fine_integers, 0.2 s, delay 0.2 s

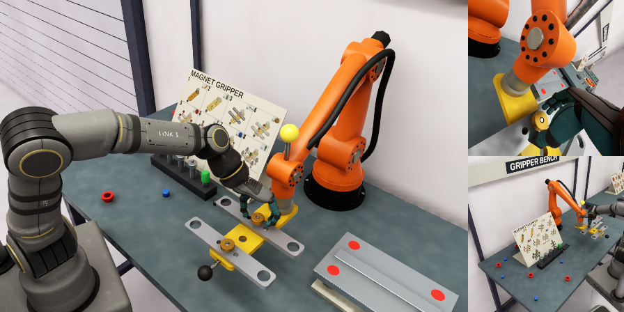R 483 -122 173, 0 0 -100, 64 -77 0, 43, tips 13 12 104, 18 68 105, 4 68 105. Base. Camera 123 -597 782, 42 68 -60, 86 -52 1
48255,-12207,17336,29538,10689,17,4347,1272,1152,10435,1768,6758,10513,353,6759,10501,0,0,0

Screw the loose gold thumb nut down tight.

48299,-12234,17006,29529,10694,16,4408,1287,1117,10438,1764,6786,10485,353,6809,10475,12,0,0
